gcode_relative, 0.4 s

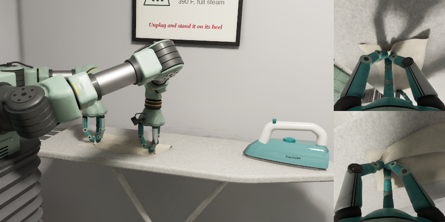R 534 -354 897, -1 7 -100, 80 60 4, 8, tips 0 -22 143, 5 -7 147, -5 -4 147. L 568 -134 899, 1 -7 -100, 99 13 0, 0, tips 0 4 148, 11 -6 148, -3 -5 149. Camera -699 -739 1341, 94 25 -23, 26 -96 3

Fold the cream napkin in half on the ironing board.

T1 G91 G1 X-0.5 Y-0.2 Z-0.9 A0.0 B0.0 C0.0 S12.7
T1 M100 (thumb) 0.0 -3.4 1.5
T1 M100 (index) 11.6 3.7 5.9
T1 M100 (middle) -11.8 4.3 6.0
T2 G91 G1 X-1.0 Y0.3 Z-0.9
T2 M100 (thumb) 0.0 11.5 3.6
T2 M100 (index) 8.8 -5.1 3.7
T2 M100 (middle) -10.6 -6.5 5.8
